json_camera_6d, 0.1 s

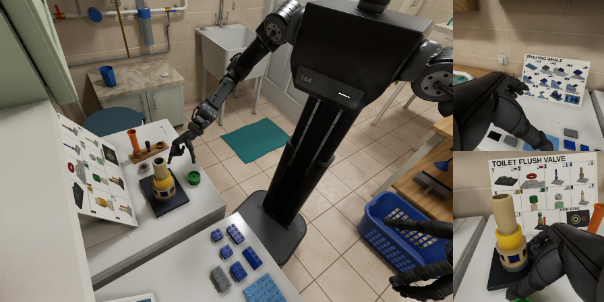R -166 37 792, 1 100 4, -99 1 -14, 53, tips 12 -5 104, 12 84 105, 5 37 61, -9 34 54, -19 34 48. L 262 154 336, -66 32 68, 38 -64 66, 81, tips 13 10 103, 18 -89 104, 3 -90 105, -11 -90 102, -24 -88 86. Base. Camera 1581, 9 -69 -71
{"right": {"position": [-0.166, 0.037, 0.792], "rotation": [0.143, 0.040, -0.989, -0.990, 0.013, -0.143], "gripper": 0.053, "thumb": [0.012, -0.005, 0.104], "index": [0.012, 0.084, 0.105], "middle": [0.005, 0.037, 0.061], "ring": [-0.009, 0.034, 0.054], "little": [-0.019, 0.034, 0.048]}, "left": {"position": [0.262, 0.154, 0.336], "rotation": [-0.650, -0.697, -0.302, 0.381, -0.643, 0.664], "gripper": 0.081, "thumb": [0.013, 0.010, 0.103], "index": [0.018, -0.089, 0.104], "middle": [0.003, -0.090, 0.105], "ring": [-0.011, -0.090, 0.102], "little": [-0.024, -0.088, 0.086]}, "base": [0.000, 0.000, 0.000]}

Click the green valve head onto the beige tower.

{"right": {"position": [-0.135, 0.067, 0.834], "rotation": [0.210, 0.150, -0.966, -0.977, 0.079, -0.200], "gripper": 0.053, "thumb": [0.012, -0.005, 0.104], "index": [0.012, 0.084, 0.105], "middle": [0.005, 0.036, 0.062], "ring": [-0.009, 0.034, 0.055], "little": [-0.018, 0.033, 0.048]}, "left": {"position": [0.262, 0.155, 0.335], "rotation": [-0.651, -0.697, -0.302, 0.381, -0.644, 0.664], "gripper": 0.081, "thumb": [0.013, 0.010, 0.103], "index": [0.018, -0.089, 0.104], "middle": [0.003, -0.089, 0.105], "ring": [-0.011, -0.090, 0.102], "little": [-0.024, -0.088, 0.086]}, "base": [0.000, 0.000, 0.000]}
